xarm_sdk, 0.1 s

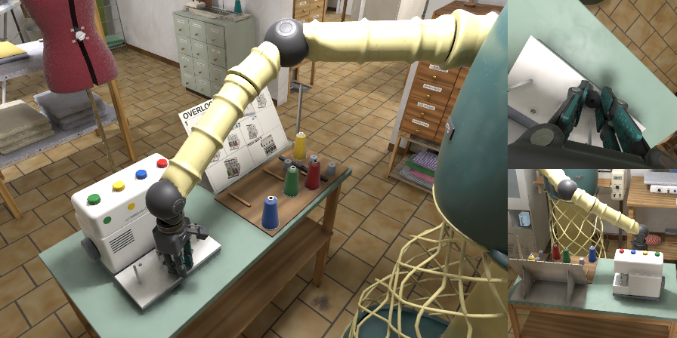R 755 235 54, 0 0 -100, 3 100 0, 23. Camera 402 704 794, 24 -76 -61, -95 -30 0
arm.set_servo_cartesian([754.8, 235.0, 54.3, 179.9, -0.2, 178.3])
arm.set_gripper_position(175)

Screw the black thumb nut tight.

arm.set_servo_cartesian([755.0, 235.0, 54.2, 179.9, -0.2, 152.3])
arm.set_gripper_position(101)
